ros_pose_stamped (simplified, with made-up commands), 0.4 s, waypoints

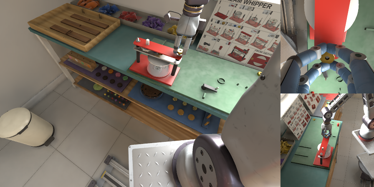R 740 -28 180, -2 -1 -100, 89 -45 -1, 0, tips 20 -5 145, 18 4 144, -18 7 146, -18 -1 143. Head -5 56. Camera 301 184 534, 55 -5 -83, -9 -100 0
pose: {position: {x: 0.7400, y: -0.0275, z: 0.1804}, orientation: {x: -0.852, y: -0.523, z: 0.012, w: 0.000}}
gripper: {position: 0.0000}
thumb: {thumb_x: 0.0196, thumb_y: -0.0053, thumb_z: 0.1453}
index: {index_x: 0.0184, index_y: 0.0036, index_z: 0.1444}
middle: {middle_x: -0.0184, middle_y: 0.0065, middle_z: 0.1462}
ring: {ring_x: -0.0184, ring_y: -0.0007, ring_z: 0.1434}
head: {pan: -0.086, tilt: 0.986}

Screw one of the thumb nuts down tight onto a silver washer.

pose: {position: {x: 0.7409, y: -0.0274, z: 0.1803}, orientation: {x: -0.997, y: -0.075, z: 0.010, w: 0.006}}
thumb: {thumb_x: 0.0179, thumb_y: 0.0201, thumb_z: 0.1292}
index: {index_x: 0.0184, index_y: -0.0294, index_z: 0.1203}
middle: {middle_x: -0.0184, middle_y: -0.0305, middle_z: 0.1192}
ring: {ring_x: -0.0184, ring_y: 0.0307, ring_z: 0.1204}
